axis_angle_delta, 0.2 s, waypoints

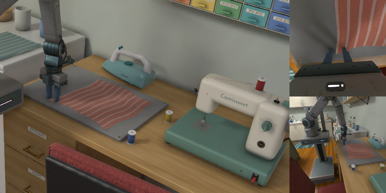R 127 416 25, 1 0 -100, 100 -5 1, 31. Camera 1137 -716 885, -41 78 -47, 84 52 13

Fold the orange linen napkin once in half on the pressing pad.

position: 0.0 0.0 -0.7; rotation: -0.10 0.97 -0.23 0.5; gripper: 3.1
